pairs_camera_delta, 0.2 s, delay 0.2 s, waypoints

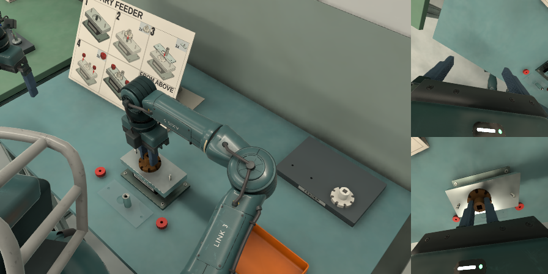R -140 50 1018, 0 68 74, 74 50 -46, 22. L -495 -132 1060, 0 67 74, 94 26 -23, 110. Base. Camera 874, 0 -67 -74

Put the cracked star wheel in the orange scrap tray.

R: position x=+3 y=-13 z=-17 rotation rx=+0.1 ry=+0.0 rz=+0.0 grip=-9 | L: position x=+0 y=+0 z=-1 | base forward=-1 left=+0 turn_left=+0.0
